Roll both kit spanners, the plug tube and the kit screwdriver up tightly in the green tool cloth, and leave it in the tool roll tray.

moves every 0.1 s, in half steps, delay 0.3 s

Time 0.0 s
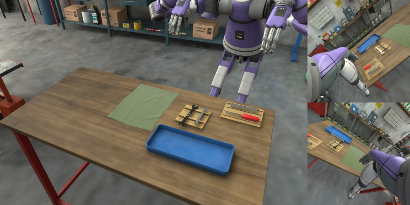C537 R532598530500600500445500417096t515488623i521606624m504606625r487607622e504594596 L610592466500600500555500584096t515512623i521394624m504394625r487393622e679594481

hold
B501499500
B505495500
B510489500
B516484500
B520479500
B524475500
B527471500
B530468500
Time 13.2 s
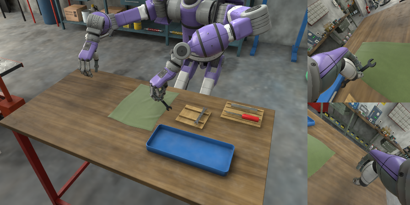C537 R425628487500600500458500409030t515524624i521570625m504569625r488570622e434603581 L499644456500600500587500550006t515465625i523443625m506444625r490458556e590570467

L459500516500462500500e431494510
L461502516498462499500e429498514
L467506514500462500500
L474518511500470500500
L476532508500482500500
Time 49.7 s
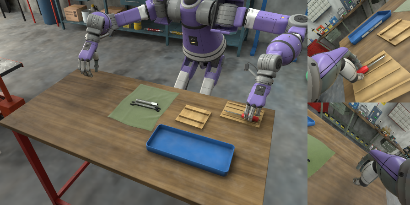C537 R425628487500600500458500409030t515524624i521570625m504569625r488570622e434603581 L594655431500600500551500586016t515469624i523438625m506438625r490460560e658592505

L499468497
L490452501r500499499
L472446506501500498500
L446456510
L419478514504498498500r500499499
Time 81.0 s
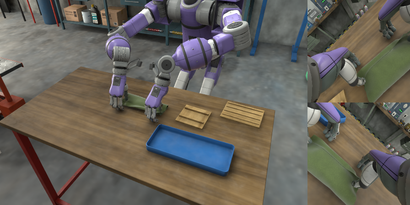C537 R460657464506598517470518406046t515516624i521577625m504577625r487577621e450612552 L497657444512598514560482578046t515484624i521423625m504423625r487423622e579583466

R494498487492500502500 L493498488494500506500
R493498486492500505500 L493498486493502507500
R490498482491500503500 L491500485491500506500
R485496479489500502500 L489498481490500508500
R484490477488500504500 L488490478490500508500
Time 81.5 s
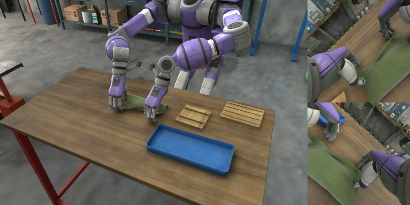C537 R459657461505599513470514406046t515516624i521577625m504577625r487578621e450613552 L496657442509599511561486578045t515484624i521423625m504423625r487423622e579584466

R487474480488500504500 L490472482490500508500
R492458487491500503500 L495458490491500506500e507480500
R496454495492500502500 L498456496495500504500e509474501
R500462500 L498464499496500502500
R500480500 L500482500
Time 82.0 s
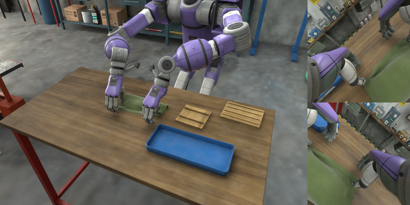C537 R456653456501600503469504405046t515516624i521577625m504577625r487578621e450611551 L493653436502600502562497579045t515483624i521423625m504423625r487423622e580582466

hold
hold
R486490517499502502500 L493496522500492500500t500502500i500499500m500498500r500498500
R469480537499504502500 L488492545500482500500t500507500i500493500m500493500r500493500
R449472553500504500500e469496544 L484490561500476500500t500513500i500488500m500487500r500487500
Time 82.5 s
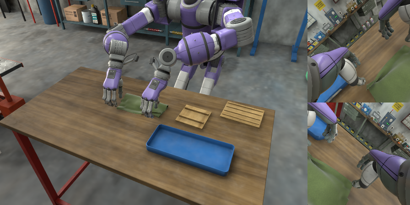C537 R455646455501600501469501405046t515516624i521577625m504577625r487578621e449609552 L493647436501600500562500579045t515483624i521423625m504423625r487423622e581580466

R438466562501506498500 L482494569500476500500t500516500i500484500m500484500r500484500
R433462571501506498500 L482502569500482500500e461490508
R433460574500506500500 L483512563t500506500
R431458574500506500500 L485522560501498498500
R433460571500506500500 L487530553
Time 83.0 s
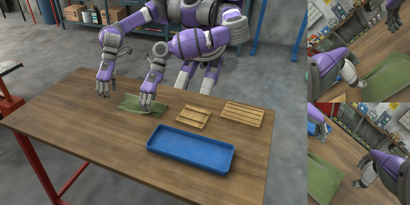C537 R445640466500600500466500406046t515516624i521577625m504577625r487578621e442608562 L490645448500600500548500588070t515496624i521410625m504410625r487409622e576578467

R446466558502506501500 L491534532
R460476543 L495538516
R480488520 L498538503
R494496506 L500536500e494514501
L501522498
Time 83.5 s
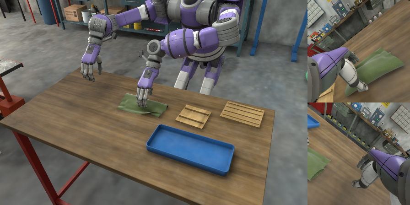C537 R427629486500600500460500408046t515516624i521577625m504577625r487578621e434602581 L486652463501600500545500589082t515502624i521405625m504405625r487404622e567582469

hold
hold
hold
L500500500
hold
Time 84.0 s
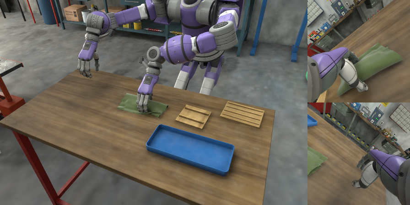C537 R425628488500600501460500408046t515516624i521577625m504577625r487578621e434601582 L486658463501600500545500589082t515502624i521405625m504405625r487404622e566584469

Lt500493500i500506500m500505500r500505500
hold
Lt500494500i500506500m500505500r500505500
L500498500t500494500i500506500m500505500r500505500
Lt500494500i500506500m500505500r500505500
L500500500t500495500i500506500m500505500r500505500
Lt500495500i500505500m500505500r500505500
Lt500496500i500505500m500505500r500505500
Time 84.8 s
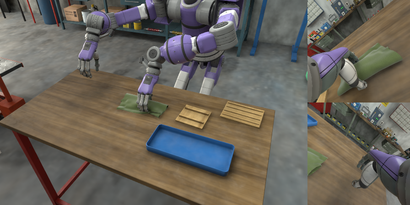C537 R425628488500600500460500408046t515516624i521577625m504577625r487578621e434601582 L486658463501600500545500589067t515494624i521413625m504411625r487410622e566584469

Lt500496500i500505500m500505500r500505500
Lt500495500i500505500m500505500r500505500
Li500505500m500505500r500505500
Lt500499500i500505500m500505500r500505500
Lt500499500i500505500m500505500r500505500
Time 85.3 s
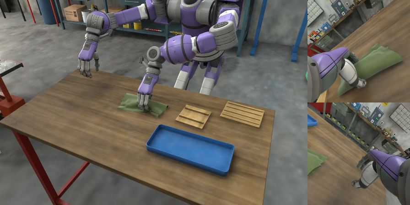C537 R425628488500600500460500408046t515516624i521577625m504577625r487578621e434601582 L486658463501600500545500589055t515489624i521419625m504418625r487418622e566584469

Lt500499500i500505500m500505500r500505500
Li500505500m500506500r500505500
Lt500498500i500505500m500506500r500506500
Lt500498500i500506500m500506500r500506500
Li500506499m500507499r500506500
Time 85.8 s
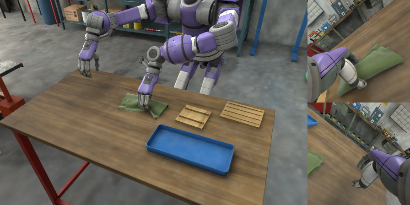C537 R425628488500600500460500408046t515516624i521577625m504577625r487578621e434601582 L486658463501600500545500589054t515492624i521423626m504424626r487424622e566584469

Lt499497500i500507499m500507499r500506499
Lt499497500m500507499r500507499
Li500505500m500507499r500506499
Lt499496500i500505500m500507499r500506500
Li500506500m501502499r501506500
